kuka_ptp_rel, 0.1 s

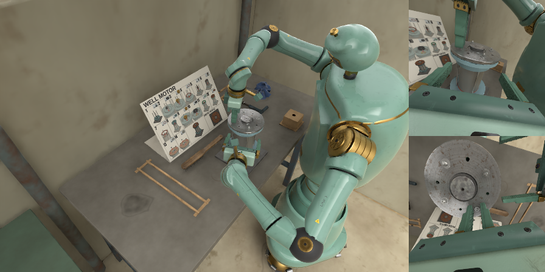R joints 121 4 -99 86 -100 102 -133, 459 42 237, 0 0 -100, 0 100 0, 17. L joints 36 58 -37 117 153 -61 122, 407 120 199, -3 -99 -14, -100 3 0, 108. Torso joints 278. Base. Camera 374 871 952, 18 -69 -70, -97 -24 -1

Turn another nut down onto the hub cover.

R: PTP_REL {A1 -0.06, A2 -0.06, A3 -0.12, A4 -0.07, A5 0.02, A6 -0.08, A7 -0.84}
R: GRIP(13.3)
